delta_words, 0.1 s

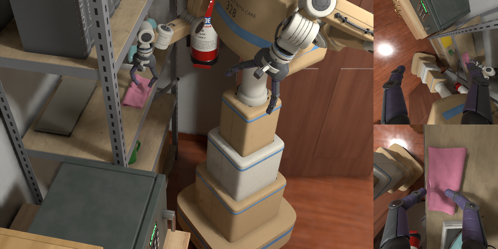R -166 1192 1439, -7 100 -5, -98 -6 20, 37, tips 0 -27 146, 0 27 147. L 176 789 923, -37 91 16, -72 -39 57, 126, tips 0 75 146, 0 -74 147. Camera 2200, 1 70 71, 100 -1 0

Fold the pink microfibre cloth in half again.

R up 4 tipaway 0 open 1t500500500i500500500 L right 0
